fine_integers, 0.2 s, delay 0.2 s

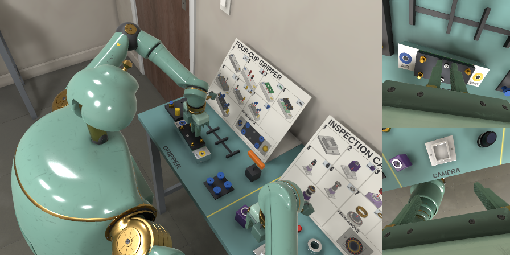R 375 -333 996, -1 0 -100, 0 -100 0, 110. L 485 191 858, 0 0 -100, 0 -100 0, 18. Base. Camera 30 -563 1828, 34 59 -73, 87 -50 0
37519,-33308,99609,-31393,-9,212,11000,48488,19097,85845,-31388,73,-77,1780,0,0,0

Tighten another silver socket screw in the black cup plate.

37526,-33325,99600,-31394,-9,212,11000,48491,19146,85756,-30679,-6845,-105,1779,2,-1,0
